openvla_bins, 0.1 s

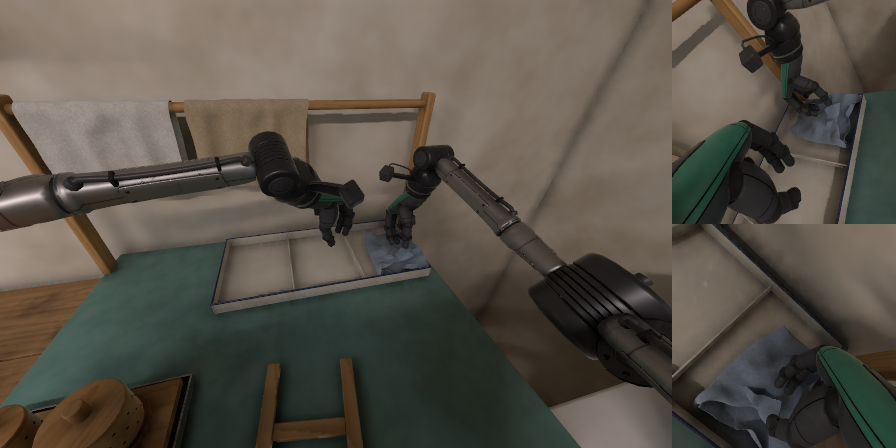R 164 44 617, 7 99 15, -34 -12 93, 30, tips 15 24 124, 24 69 126, 7 69 125, -10 40 66, -21 39 59. L 1 21 483, 6 77 64, -53 56 -64, 24, tips 15 -27 124, 24 -66 126, 6 -67 126, -10 -40 66, -21 -39 60. Base. Head -6 26. Camera 425, 1 -84 -54

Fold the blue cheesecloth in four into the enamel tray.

128 131 129 127 130 129 80 128 128 128 128 128 128 128 128 128 128 128 128 128 128 128 128 128 128 128 128 128 64 128 128 128 128 128 128 128 128 128 128 128 128 128 128 128 128 128 128 128 128
